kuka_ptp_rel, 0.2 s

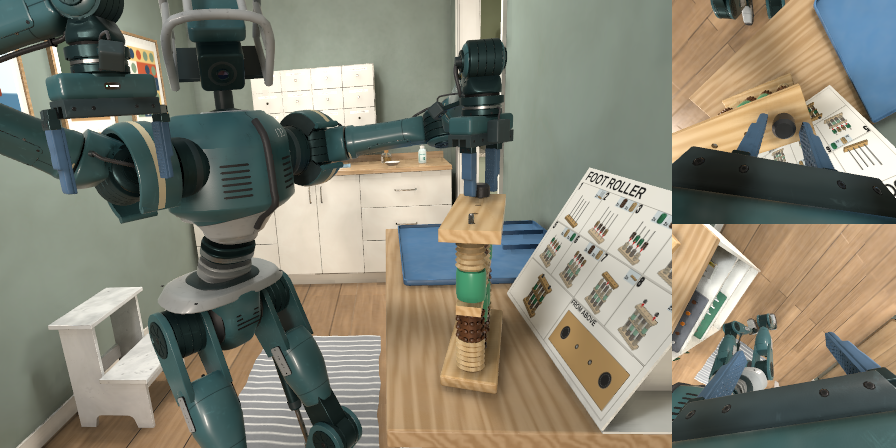R joints 17 119 20 123 -45 102 -141, 259 -326 345, 0 0 -100, 0 -100 0, 110. L joints 96 32 -71 83 -88 113 -142, 505 174 262, 0 0 -100, 24 97 0, 45. Torso joints 406. Base. Camera 841 -560 408, -66 71 -25, 74 67 -7

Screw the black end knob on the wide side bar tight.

L: PTP_REL {A1 0.07, A2 0.00, A3 -0.11, A4 -0.06, A5 0.09, A6 -0.03, A7 12.34}
